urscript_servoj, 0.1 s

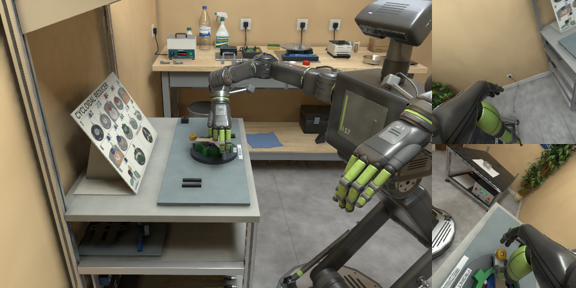R joints 89 75 -86 112 113 -63 -38, 407 -261 85, -1 -1 -100, 34 94 -1, 49, tips 15 15 124, 24 78 125, 6 79 126, -10 40 62, -21 39 56. L joints 118 80 -74 129 -87 97 -130, 350 306 261, -1 0 -100, -100 -1 1, 96, tips 15 12 123, 21 -106 124, 4 -106 125, -13 -107 122, -28 -104 102. Torso joints 359. Base. Camera 781 691 618, -30 -83 -46, -94 34 1
servoj([1.5589, 1.3128, -1.5079, 1.9524, 1.9669, -1.1009, -0.6694]) # right
rq_move(125) # right
set_thumb([0.015, 0.015, 0.124]) # right
set_index([0.024, 0.078, 0.125]) # right
set_middle([0.006, 0.079, 0.126]) # right
set_ring([-0.010, 0.040, 0.062]) # right
set_little([-0.021, 0.039, 0.056]) # right
servoj([2.0589, 1.3946, -1.2931, 2.2581, -1.5128, 1.6891, -2.2696]) # left
rq_move(0) # left
set_thumb([0.015, 0.012, 0.123]) # left
set_index([0.021, -0.106, 0.124]) # left
set_middle([0.004, -0.106, 0.125]) # left
set_ring([-0.013, -0.107, 0.122]) # left
set_little([-0.028, -0.104, 0.102]) # left
set_torso([0.359])
set_base([0.000, 0.000, 0.0000])

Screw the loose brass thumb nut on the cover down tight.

rq_move(128) # right
set_thumb([0.015, 0.016, 0.124]) # right
set_ring([-0.010, 0.039, 0.065]) # right
set_little([-0.021, 0.039, 0.059]) # right
set_base([0.000, 0.000, -0.0005])
